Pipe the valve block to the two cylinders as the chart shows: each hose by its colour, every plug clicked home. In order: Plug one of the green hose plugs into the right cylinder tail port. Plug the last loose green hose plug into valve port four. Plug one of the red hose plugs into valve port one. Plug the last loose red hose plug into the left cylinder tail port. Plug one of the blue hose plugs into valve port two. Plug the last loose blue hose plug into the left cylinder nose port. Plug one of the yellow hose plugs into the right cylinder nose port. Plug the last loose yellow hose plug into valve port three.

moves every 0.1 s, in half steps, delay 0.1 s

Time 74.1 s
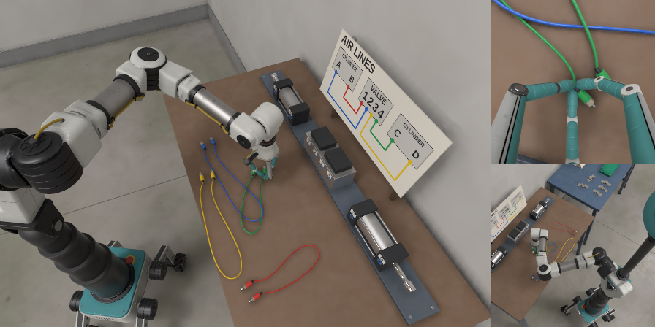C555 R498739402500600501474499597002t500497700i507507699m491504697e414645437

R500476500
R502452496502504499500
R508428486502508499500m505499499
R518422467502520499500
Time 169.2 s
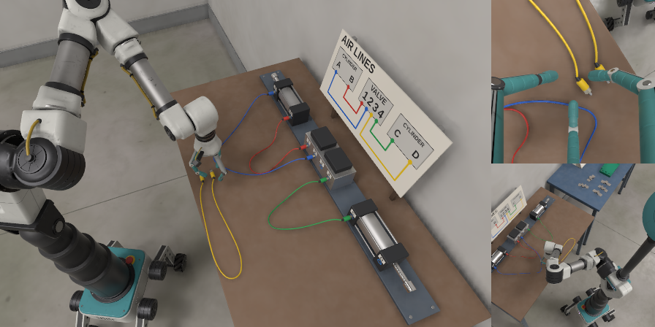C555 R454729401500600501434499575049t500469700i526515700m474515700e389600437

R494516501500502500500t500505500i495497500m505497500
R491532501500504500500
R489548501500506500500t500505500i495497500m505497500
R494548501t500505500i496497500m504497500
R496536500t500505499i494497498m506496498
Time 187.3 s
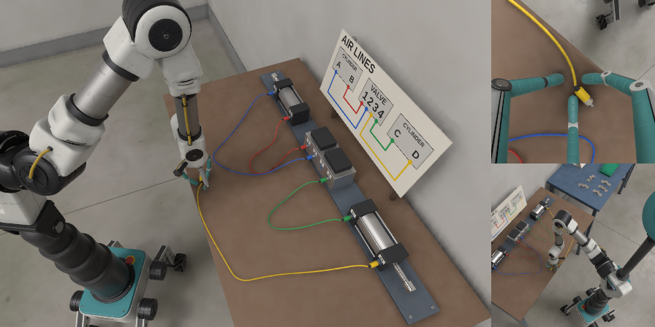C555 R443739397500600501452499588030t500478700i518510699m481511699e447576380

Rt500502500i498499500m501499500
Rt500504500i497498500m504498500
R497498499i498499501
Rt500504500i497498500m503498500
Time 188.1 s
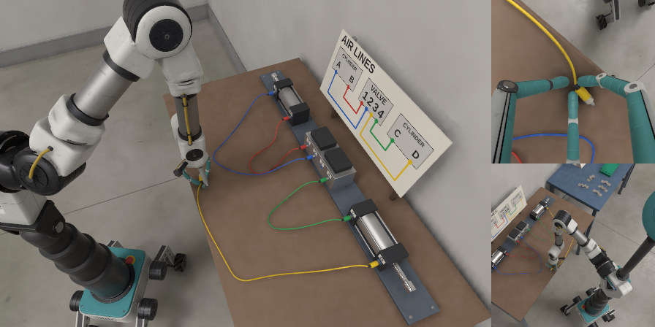C555 R442739397500600501452499588014t500487699i511507699m488507699e447576381

Rt500504500i496498500m500501500
Rt500504500i495498500
Rt500504501i499500500
Rt500504501i500501500m501500500
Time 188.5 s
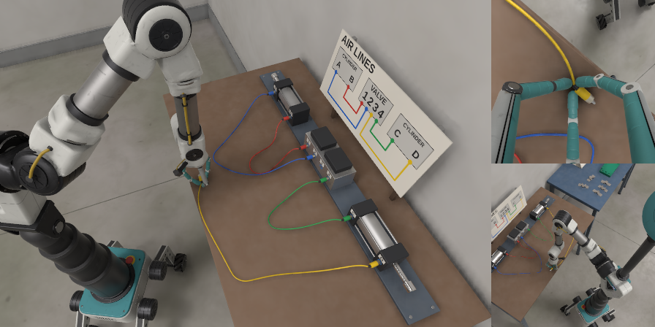C555 R442739397500600501452499588009t500492699i509505700m487507700e447576381

Rt500505500
Rt500507500
Rt500503499i498498499m502499499
Rt500506497i492494497m508496497
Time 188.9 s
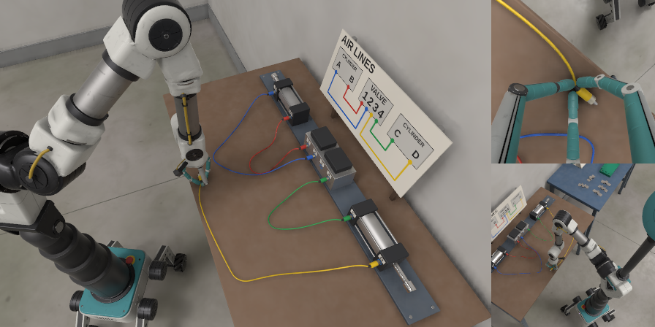C555 R442739397500600501452499588007t500496700i509507700m487507700e447576381

Rt500510495i486490494m513493495
Rt500509497i488491496m510494497
Rt500507498i490493497m505497499
hold
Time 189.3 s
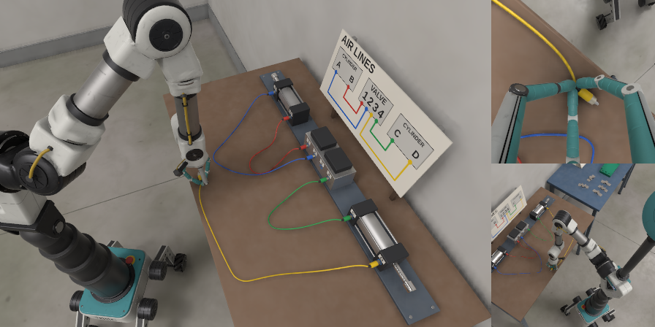C555 R442739397500600501452499588001t500498699i508507699m494503697e447576381

R499488498t500508497i489492496m505499498
R499472498t500509497m506498498
R505448497502504499500t500509496i488491495m507498497
R514428497502510499500t500507497i490492496m504499499
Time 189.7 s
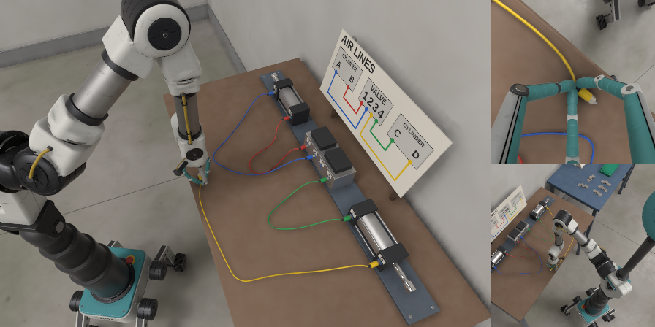C555 R443738397500600501452499588000t500498700i508507700m494502698e446575380

R538428494502524499500t500507497
R577444493503544501500
R612468494505564501500
R638484495505578501500
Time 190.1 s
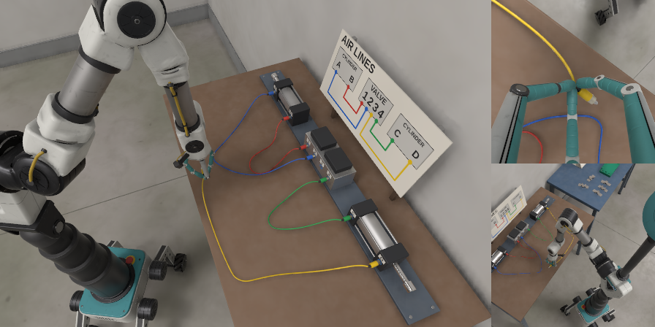C555 R448727397501600502462498593000t500498700i508507700m494502698e439565375

R648492493507584500500
R648494493506586499500
R646492493507588496500e529532511
R647488492506588494500e526534522
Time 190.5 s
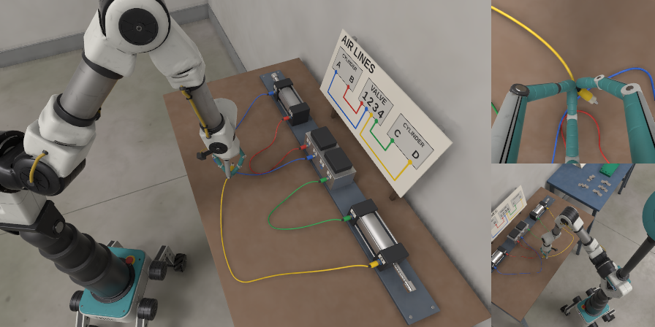C555 R471725397501600505507495600000t500498700i508507700m494502698e442567372

R649486491506588494500
R648490489506588494500
R646492493506586494500
R641492497505586493500
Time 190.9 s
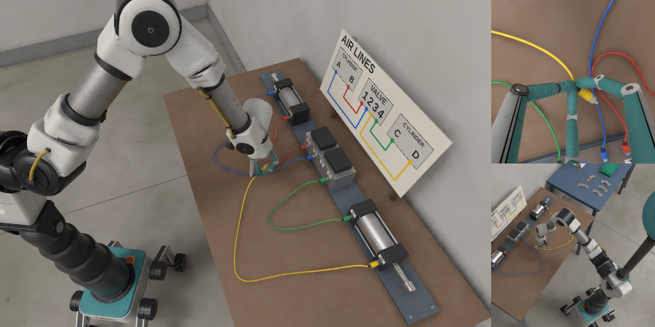C555 R496724396506600506554492584000t500498700i509507700m494502698e445572378

R635498503503576494500e529578566
R622508508503562494500e536588558
R603518510501542495500e541588539
R578524511502524496500e537578525
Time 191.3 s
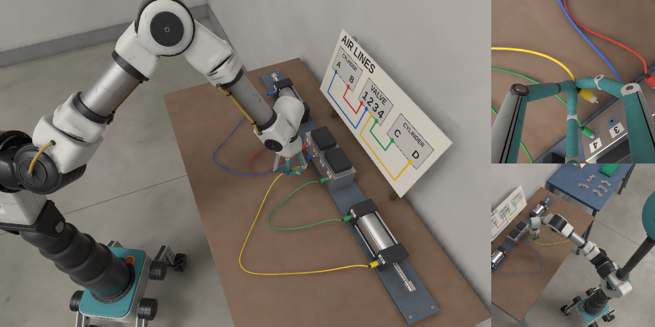C555 R520724397511599504585489552000t500498700i509507700m494502698e449583389

R551520508e531560510
hold
hold
R499498498
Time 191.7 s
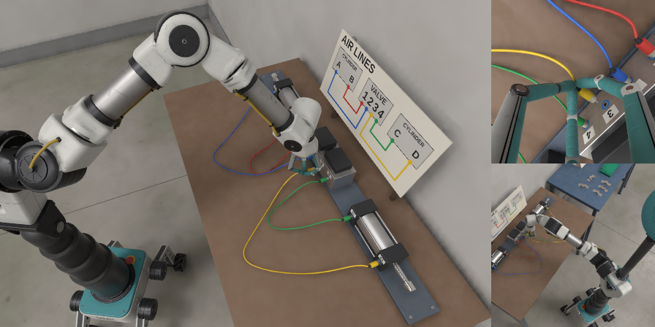C555 R531728399512599504589487543000t500498700i509507700m494502698e453592392

hold
hold
R504496502499496503500t500508496i488492495m505499498
R509494504497494506500
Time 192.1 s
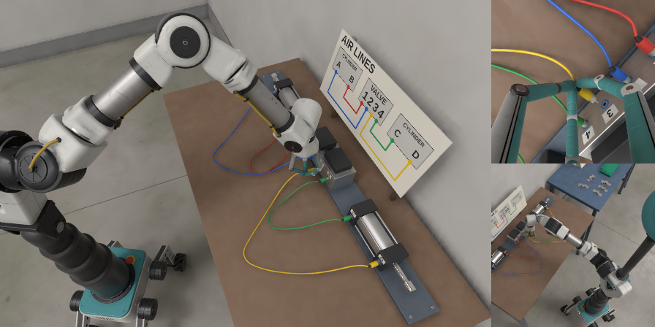C555 R531728399513599504589487543000t500498700i509507700m494502698e453593392

R516494507498494508500
R517496506498494508500t500508497
R520496507t500505499i492493497m502500500
R520496507
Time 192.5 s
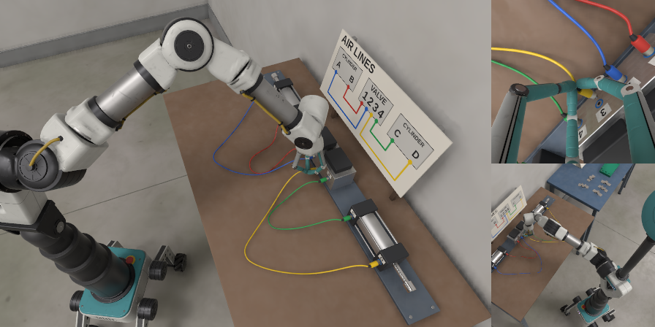C555 R533728400508600503588491546000t500499699i508507700m493502697e454597394

R520494507
R524492509t500508497i491494496m505499498
R528494509t500511496i490495496m506499498
R530496508t500513495i490496496m507499498
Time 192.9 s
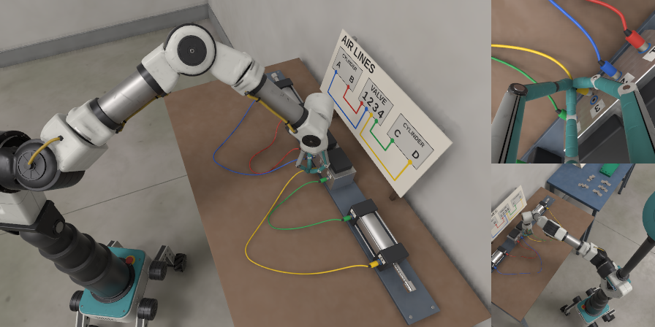C555 R536727401507600503588493547000t500493701i506501699m493500698e456600394

R526498508t500517494i489497496m509499497
R520502507t500519493i488497496m510499497
R495506496t500513495i490495496m508496497
R480498493t500514494i489493495m509497496
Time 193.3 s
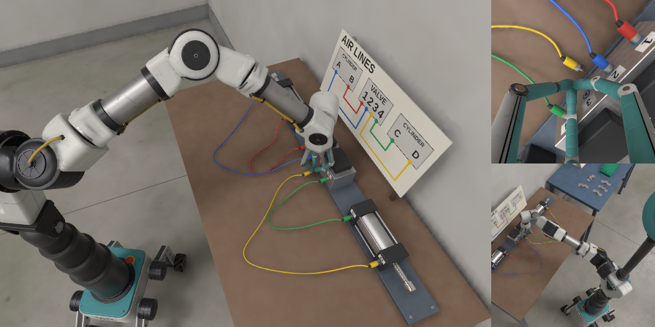C555 R539728402507600503588493546000t500496701i504503698m495500697e457604394

R472498491500500500500t500515494m510497496
R470498492t500513494i489492495
R475496493
R485496495
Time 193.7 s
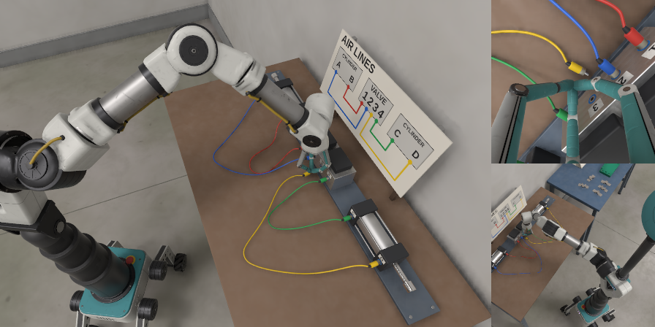C555 R536728401507600503588492546000t500497700i504504698m495502697e456601395

hold
hold
hold
hold
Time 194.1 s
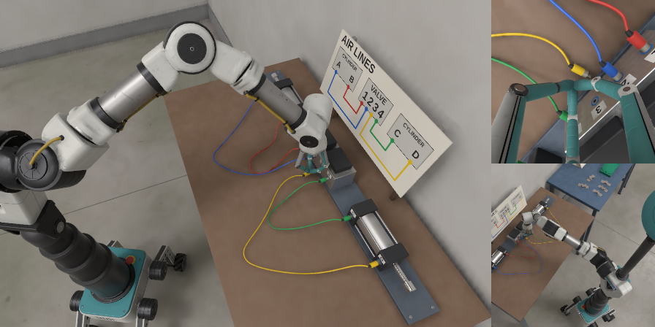C555 R535728401507600503588492546000t500497700i503504698m495502697e455599395

hold
hold
R480496493499500503500
R463494487498500504500e500492496
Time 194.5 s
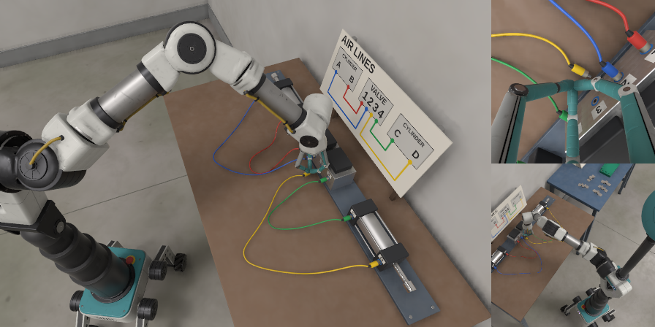C555 R535728401507600503588492546000t500497700i503504698m495502697e455599395

R442492480497500506500e494482497
R433494476496500509500
R436510477
R449526483497500506500
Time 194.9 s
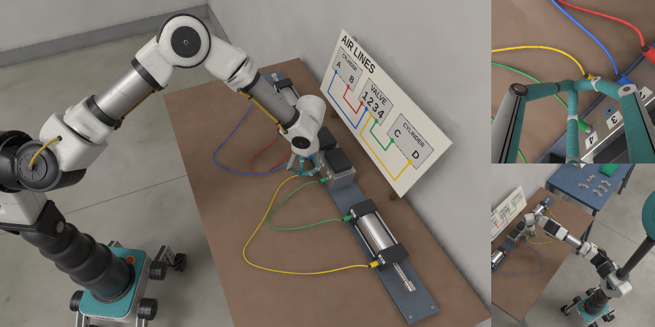C555 R526728397504600501588496547000t500497700i503504698m495502697e453595395

R468540488
R484542493499500503500
R494532497
hold
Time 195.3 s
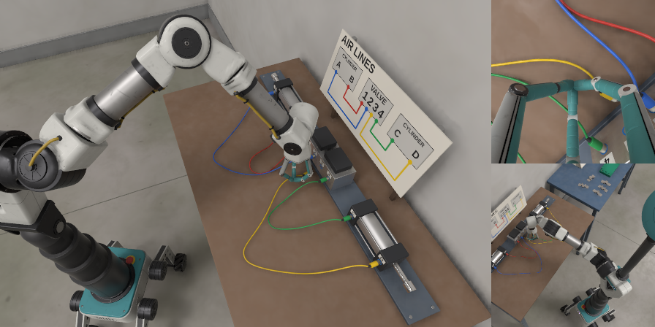C555 R521734396501600500589499547000t500497700i503504698m495502697e453596395

hold
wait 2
Rt500509495i491493496m507497497
Rt500497498i502500499m498502500
Rt500483500i514507501m487508502
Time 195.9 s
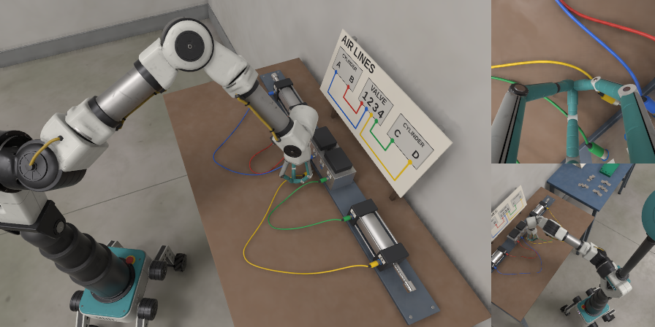C555 R521736396501600500588499547000t500496700i504504698m494502697e454597395

Rt500480500i518509501m484510502
Rt500483501
Rm494504501
hold
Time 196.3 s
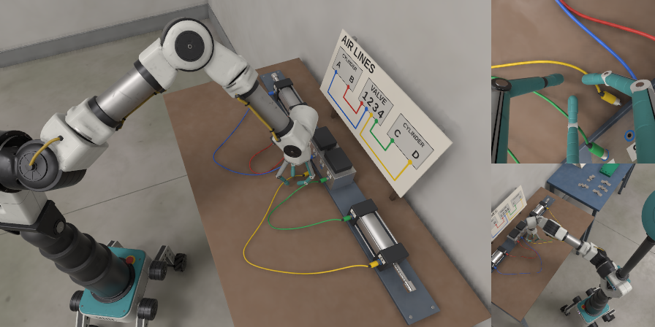C555 R521736396501600500588499547034t500476699i520512699m480511699e454597395

hold
R498488497
R499474498
R499454498
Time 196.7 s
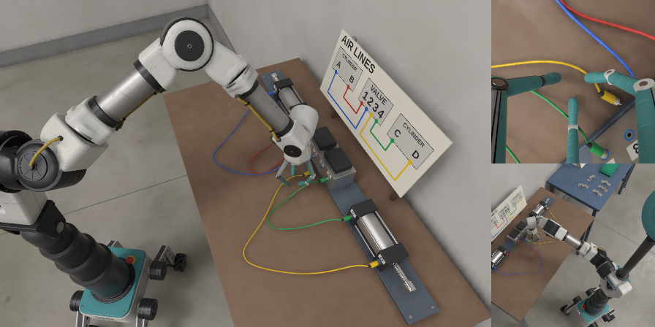C555 R521735396501600500588499547038t500474700i522513699m478513700e454597395

R499436498
R499428498t500495500i505503501m495503500e487476501
R499434498e488480500
R499450498t500496500i504502500e495490499
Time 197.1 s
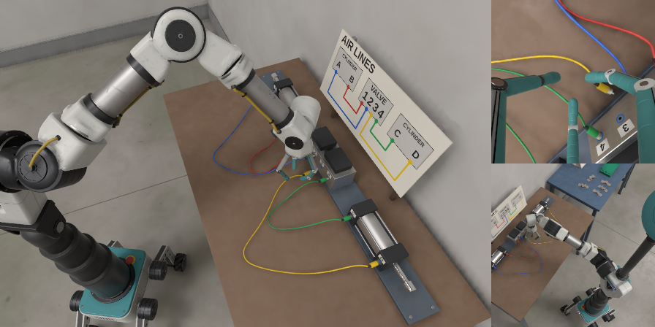C555 R522727396501600500588499547040t500473700i523513699m477513700e451592395

R497470499
hold
hold
hold
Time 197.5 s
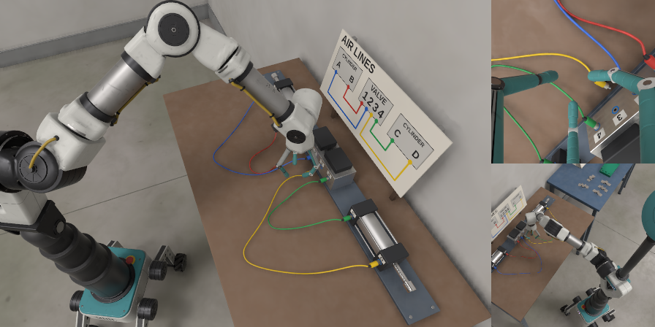C555 R522721396501600500588499547049t500469700i526515699m473516700e449589395

hold
R490484494500494500500t500499500i501501500m499500500
R478466490500488500500t500497500i503502500m498501500
R461436483500476500500t500496500i504502500m496502500
R444410479500466500500t500498500i502501500m498501500
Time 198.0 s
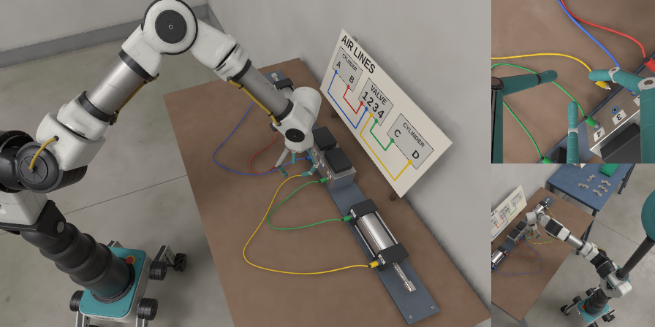C555 R520718395501600500587499550053t500467700i528516699m472516700e448587395

R431388475500458500500t500494500i505503500m495503500e441410469
R423376470500452500500t500497500i502501500m498501500e431404461
R424374468500452500500t500493500i506504500m494504500e428408458
R431380468498454501500t500498500i502501500m498501500e431424464
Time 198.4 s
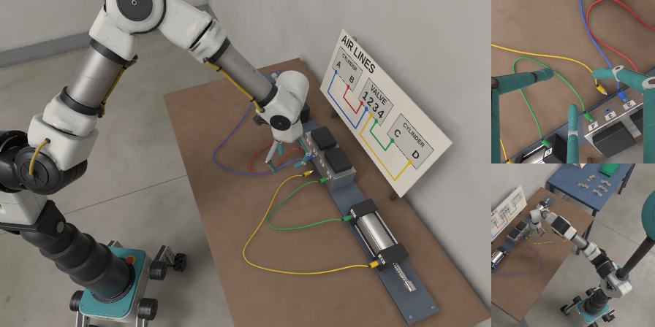C555 R510701391502600501572498569062t500462700i532519699m468518700e438572390

R445402476498464501500t500495500i505503500m495503500
R462430485499474503500
R479458491499484503500
R488480495
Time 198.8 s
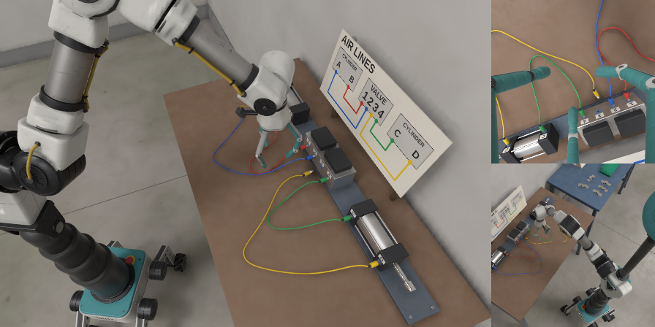C555 R501686387502600501557498582073t500457700i537522699m463521700e425560385

hold
hold
hold
R509516504500502500500t500503500i497498500m503498500
R523540512500504500500t500507499i491495499m509495499
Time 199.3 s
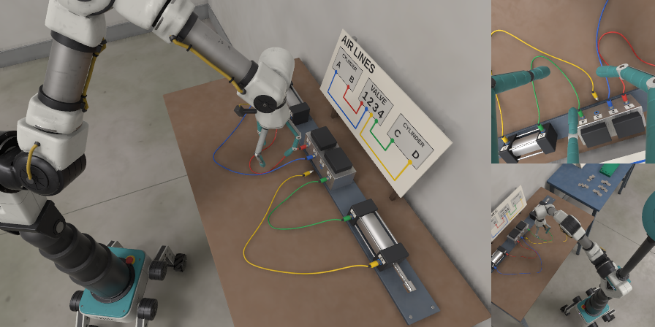C555 R501684387501600500555499584074t500457700i537522699m462522700e424559384

R546576524500508500500t500504500i497498500m503498500e576560516
R565606537500510500500t500505499i495497499m505497499e597586521
R576628540502512499500t500501501i499500501m501500501
R581640541502514499500t500502500i497498500m504498500
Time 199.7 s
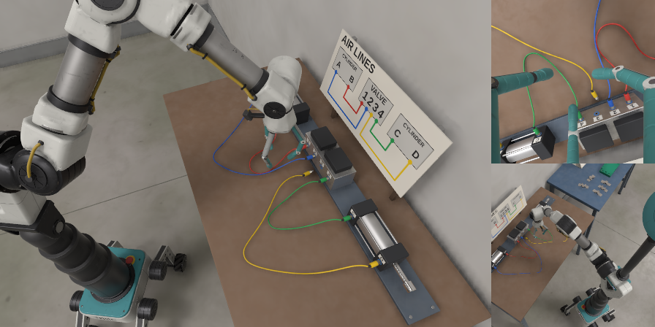C555 R507694391500600500558500582062t500462699i532518699m468518699e433566387

R583642540501514497500t500507499i492495499m509495498
R582634538501512497500t500505500i497498500m503498500e595640517
R569610532501510497500t500501500
R550580522502508496500t500504500i495497500m505497500
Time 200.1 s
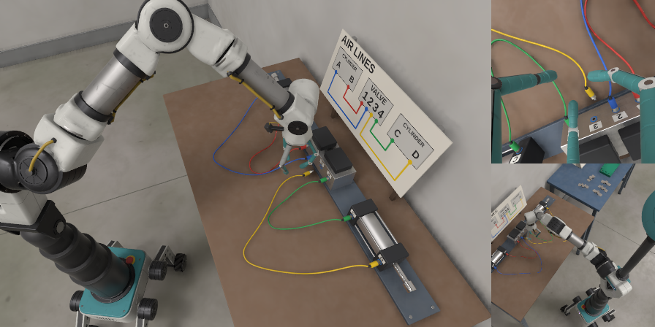C555 R521718398500600499564501577047t500469699i525515698m475514698e449586392

R528544512t500501500i501500500m499500500
R510518506
Ri503502501
hold
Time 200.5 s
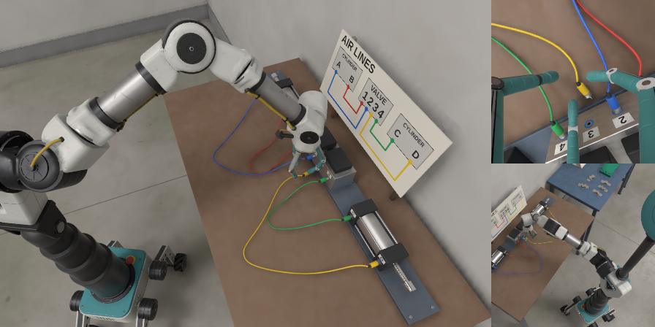C555 R528729401501600500566500575047t500470699i526514699m475514699e455597393

hold
R506516499500502500500t500504500i496498500m504498500
R515536498i495497500m506497500
R518552499t500504500m504498500
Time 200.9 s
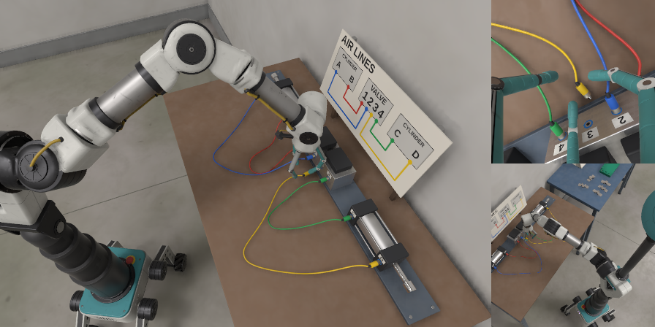C555 R528729402501600500566499575047t500470699i526515700m474515699e455598393

R513554499t500504500i495497500m504498500
R506538499t500504500m503498500
Rt500500501i499500500m500500501
Rt500504499i494496498m505499499
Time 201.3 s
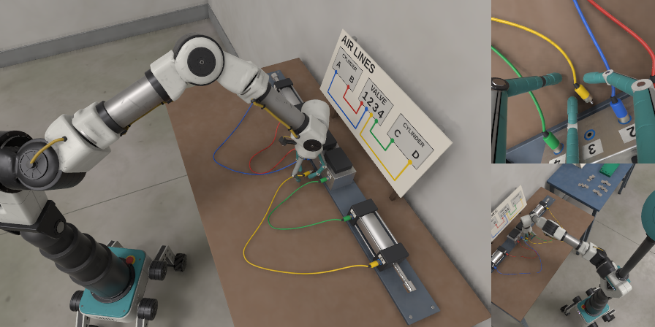C555 R531738402501600500567500574033t500476699i520511700m481509699e459605393

Rt500509498i488493497m510496497
Rt500512496i485491495m514494495
Rt500498501i504503501m496503501
Ri510506503m491506503
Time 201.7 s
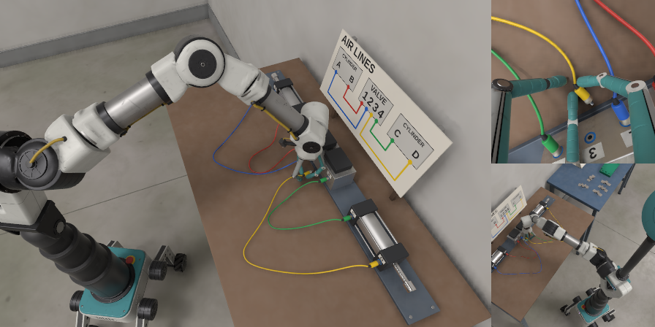C555 R531739402501600500567499574013t500485697i510505697m489506697e459606393

Ri511508504m490507504
Ri505503502m492506503
Ri503502501
Rm495505501
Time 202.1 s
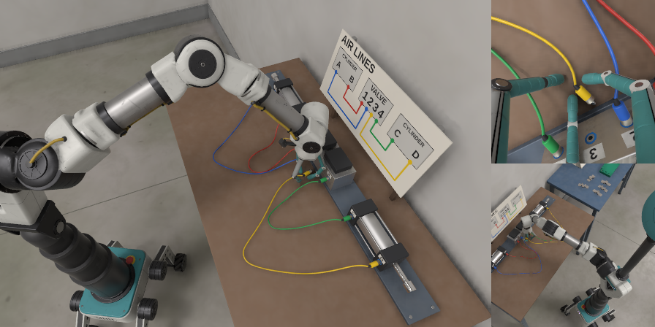C555 R531739402501600500567499574030t500479699i519511700m482510700e459606393

Rt500501500i498499499m502500499
R497498502t500505499i492495498m508496498
Rt500508498i489493496m512494496
Rt500508498i489494497m512494497
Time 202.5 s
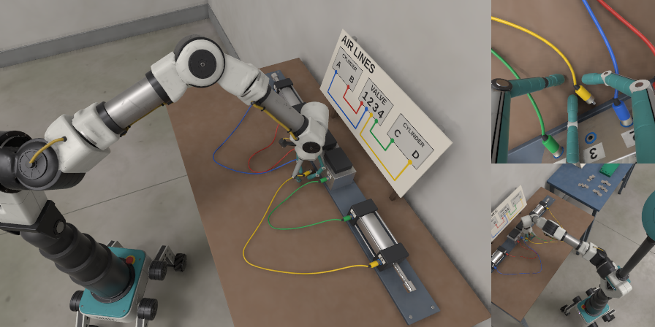C555 R531739402501600500567499574029t500479699i518511699m482510700e459606393

R495496499t500506498i492495497m509495497
Rt500505499i492497498
Ri492497498m508497498
Rt500502500
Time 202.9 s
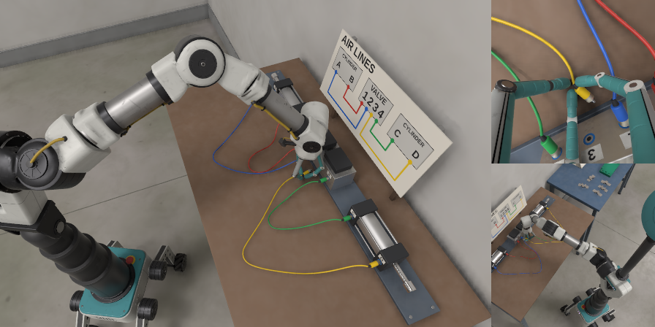C555 R531739402501600500567499574008t500489697i510503697m491503697e459606393

Rt500502500i492498498m509497498
Ri491498498
Rt500502500m508498498
Rt500503500i491497498
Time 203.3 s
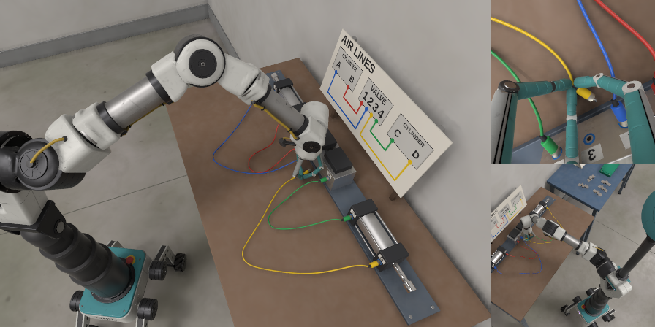C555 R531739402501600500567499574003t500492697i509503697m493501697e459606393

Rm508498498
Rt500503499
Rt500504499i490496497m509498497
hold
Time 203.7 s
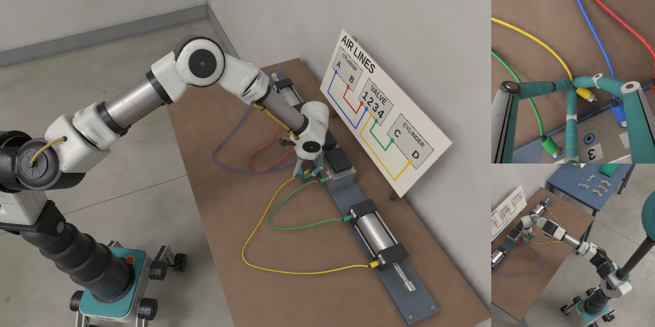C555 R531739402501600500567499574003t500492697i508503698m493501698e459606393

R497494499
R496478500t500504499m509497497
R496460500e500490496
R496434500
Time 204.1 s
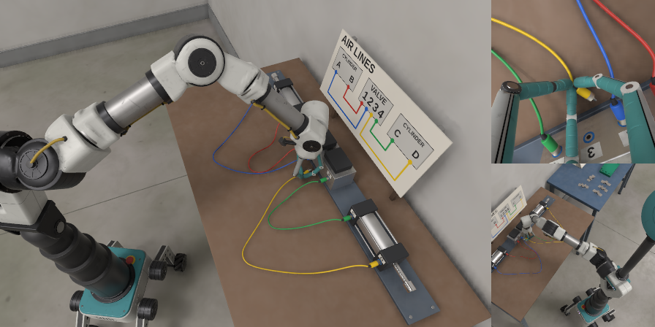C555 R531737402501600500567499574002t500493698i508503698m493501698e459606393

R495420499502504499500t500502499i492497497m507499498
R492422493504520495500
R488436486507540489500
R485464478511558482500m508498498
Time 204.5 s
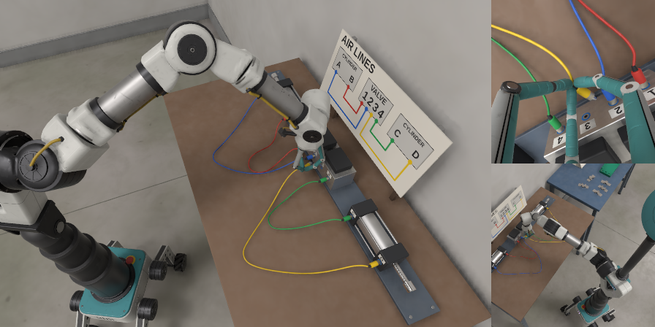C555 R530726402503600501571497570003t500492698i508503698m493501698e455598393

R486490476511564480500i492497498m507498498e485464490
R496514481509552483500
R507528492505532488500
R510526497501516495500
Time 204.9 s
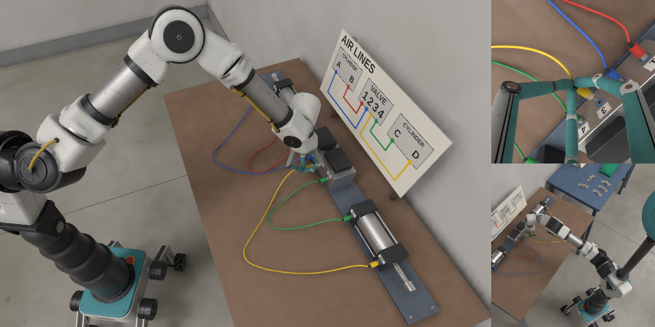C555 R530725400513599505589486544003t500492698i508503699m494501698e451589392

R506516499501506497500t500503500
hold
hold
Rt500504499i491496497m508498498
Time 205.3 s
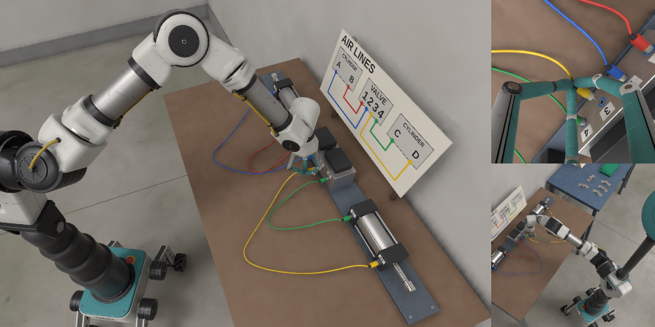C555 R532728400515599505590484540002t500493698i508503699m493501698e453592392

hold
R500498500500498500500
R507498500499496503500m509497497
R514498501499494505500
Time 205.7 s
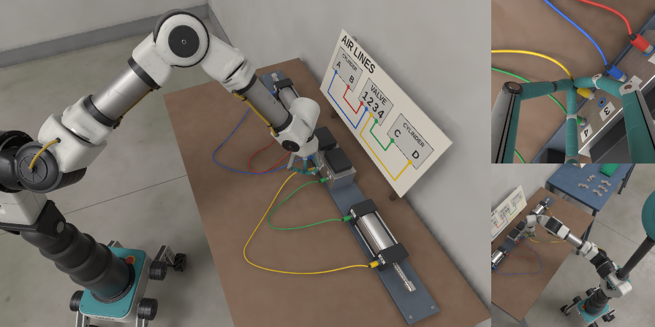C555 R532728400515599505590484541002t500493698i508503699m494501699e453592392

R519496501499494505500
R520496502499496505500
R521494504
R521496504
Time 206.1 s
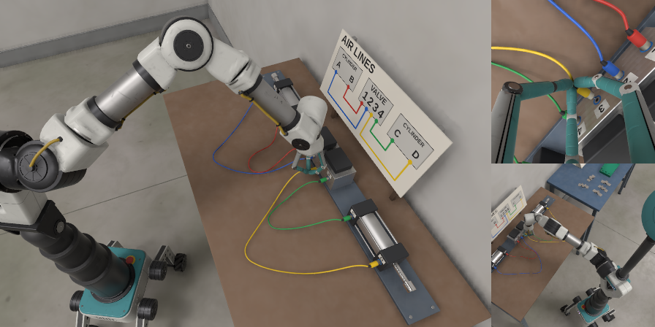C555 R535728400512599504589488543002t500493698i508503699m494501699e454595393

R522496506
R524496505t500505498i490497497
R526494508
R524494509t500509497i489499496m511500496
